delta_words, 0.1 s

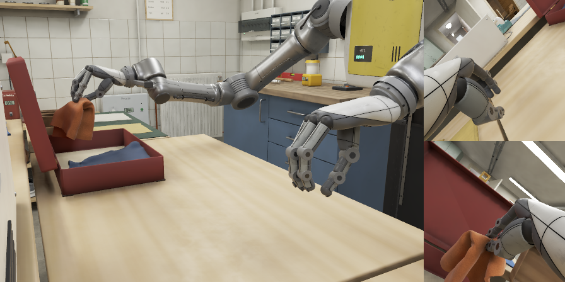R -379 134 1093, -65 69 -32, -62 -72 -31, 0, tips 17 40 134, 27 55 136, 3 52 136, -11 50 131. L 146 188 528, -30 94 -15, 93 33 18, 26, tips 15 -30 134, 25 -72 135, 6 -72 135, -11 -72 132. Base. Camera 311, 0 23 97, 100 1 0

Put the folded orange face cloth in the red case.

R left 7 down 9 near 2 tipleft 1t505539479i491475487m503488493r500501501 L right 0 tipaway 0t500501500i500499500m500500500 B500500500
